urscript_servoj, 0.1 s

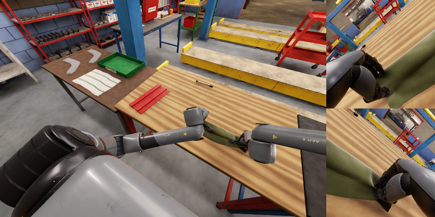R joints 94 53 -121 104 -148 46 -67, 559 -168 23, 11 -1 -99, 99 -9 11, 0, tips 16 37 124, 24 53 125, 6 52 125, -13 48 121. L joints 16 23 -44 106 -5 -69 50, 563 61 45, 13 -1 -99, -99 9 -13, 33, tips 17 -22 124, 26 -71 125, 6 -71 125, -13 -40 66. Torso joints 751. Base. Camera 115 40 622, 55 34 -76, 52 -85 0
servoj([1.6333, 0.9276, -2.1107, 1.8178, -2.5744, 0.8090, -1.1617]) # right
rq_move(255) # right
set_thumb([0.016, 0.037, 0.124]) # right
set_index([0.024, 0.053, 0.125]) # right
set_middle([0.006, 0.052, 0.125]) # right
set_ring([-0.013, 0.048, 0.121]) # right
servoj([0.2845, 0.4021, -0.7636, 1.8494, -0.0846, -1.2109, 0.8716]) # left
rq_move(168) # left
set_thumb([0.017, -0.022, 0.124]) # left
set_index([0.026, -0.071, 0.125]) # left
set_middle([0.006, -0.071, 0.125]) # left
set_ring([-0.013, -0.040, 0.066]) # left
set_torso([0.751])
set_base([0.000, 0.000, 0.0000])

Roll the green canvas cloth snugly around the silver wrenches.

servoj([1.6291, 0.9249, -2.1115, 1.8114, -2.5759, 0.8055, -1.1618]) # right
set_thumb([0.018, 0.049, 0.121]) # right
set_index([0.023, 0.046, 0.123]) # right
set_middle([0.006, 0.049, 0.124]) # right
servoj([0.2736, 0.4040, -0.7709, 1.8610, -0.1034, -1.2126, 0.8771]) # left
rq_move(163) # left
set_thumb([0.017, -0.021, 0.124]) # left
set_index([0.026, -0.072, 0.124]) # left
set_base([0.000, 0.000, 0.0002])
